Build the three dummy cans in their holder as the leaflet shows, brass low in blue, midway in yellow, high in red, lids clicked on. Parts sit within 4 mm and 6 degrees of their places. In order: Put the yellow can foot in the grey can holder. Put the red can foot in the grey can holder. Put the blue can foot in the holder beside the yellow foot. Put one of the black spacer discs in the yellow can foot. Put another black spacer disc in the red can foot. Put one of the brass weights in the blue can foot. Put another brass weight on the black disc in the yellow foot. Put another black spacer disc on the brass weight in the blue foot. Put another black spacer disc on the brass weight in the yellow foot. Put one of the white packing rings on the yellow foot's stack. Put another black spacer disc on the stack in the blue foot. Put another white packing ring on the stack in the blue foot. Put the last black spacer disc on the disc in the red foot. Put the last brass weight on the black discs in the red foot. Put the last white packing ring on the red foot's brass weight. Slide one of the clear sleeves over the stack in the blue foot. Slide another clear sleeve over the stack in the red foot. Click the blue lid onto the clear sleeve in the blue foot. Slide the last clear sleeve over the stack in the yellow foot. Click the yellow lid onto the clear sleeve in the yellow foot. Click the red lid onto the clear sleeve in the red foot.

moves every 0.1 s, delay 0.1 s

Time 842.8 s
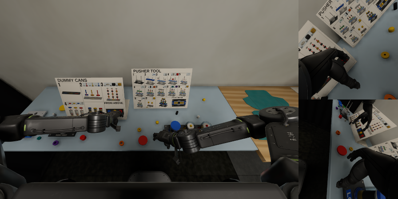C550 R518646291500600500418500557071t513497605i520582605m505581605r492534555l482533550e610575284 L455637319500600500483500401073t512503605i520418605m506418606r492466555l482467550e386567272 E500550

B513561501
B512558501
B512554500
B511548500
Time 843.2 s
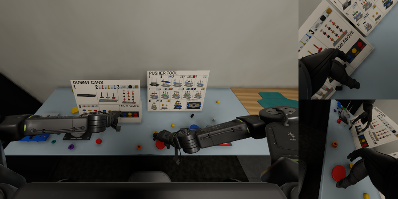C550 R518646291500600500418500557071t513497605i520582605m505581605r492534555l482533550e611575283 L456637318500600500483500401073t512503605i520418605m506418606r492466555l482467550e387567272 E500550

B508539500
B506529500
B504519500
hold
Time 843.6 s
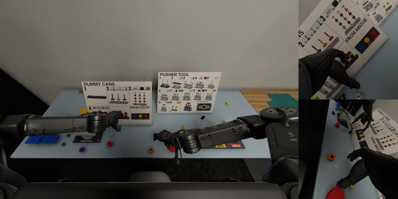C550 R519646291500600500418500557071t513497605i520582605m505581605r492534555l482533550e610574283 L456637318500600500483500401073t512503605i520418605m506418606r492466555l482467550e386567273 E500550

hold
hold
hold
hold
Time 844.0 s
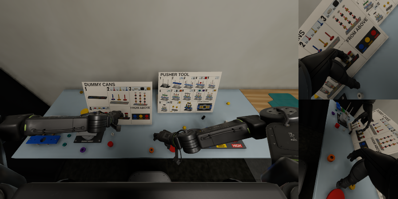C550 R518646291499600500418500557071t513497605i520582605m505581605r492534555l482533550e607574284 L455637319500600500483500401073t512503605i520418605m506418606r492466555l482467550e383567273 E500550

hold
hold
L501499499
hold
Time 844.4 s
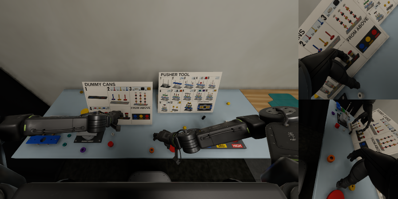C550 R518646291500600500418500557071t513497605i520582605m505581605r492534555l482533550e607575284 L455637319500600500483500401073t512503605i520418605m506418606r492466555l482467550e384567273 E500550

hold
hold
hold
R505500499500498500500 L500493499
R512500498500495500500 L500484499
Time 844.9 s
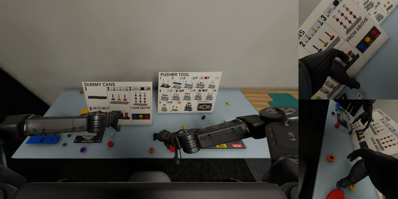C550 R518646291500600500418500557071t513497605i520582605m505581605r492534555l482533550e607575284 L455637319500600500483500401073t512503605i520418605m506418606r492466555l482467550e383567273 E500550

R525504497500491500500 L498469499
R536509496500487500500 L495455499
R542515496500484500500e526482472 L488445500
R542518497500484500500e521486474 L479442501
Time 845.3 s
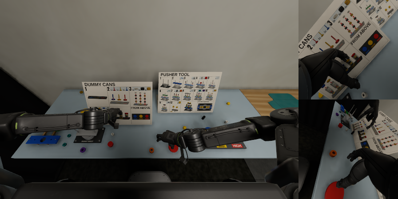C550 R525648290500600500413500549071t513497605i520582605m505581605r492534555l482533550e613570279 L454628319500600500483500401073t512503605i520418605m506418606r492466555l482467550e381563271 E500550

R531518498500488500500e513494482 L466447502
R518516498500493500500e506501490 L454456502
R507510498 L443471504
L437485504
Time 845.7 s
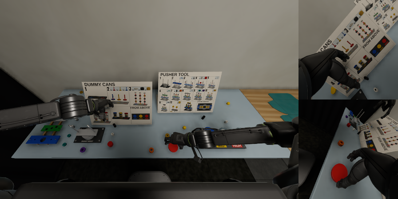C550 R536654290500600500406500535071t513497605i520582605m505581605r492534555l482533550e618567272 L444610320500600500483500401073t512503605i520418605m506418606r492466556l482467550e375555258 E500550

R501501499 L434499505
L434508505
L434514506
L435516508
